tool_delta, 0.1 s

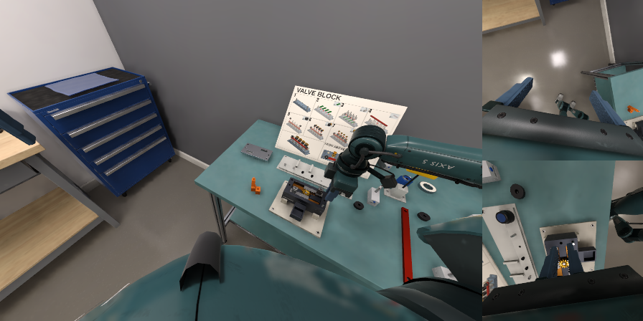R 281 433 283, 0 100 0, -43 0 -90, 18. L -460 185 217, -13 97 22, 87 0 50, 110. Base. Head -10 45. Camera 1394, 0 71 71, 100 0 0

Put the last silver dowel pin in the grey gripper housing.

R505476494500500510500 L500500500 B500500500
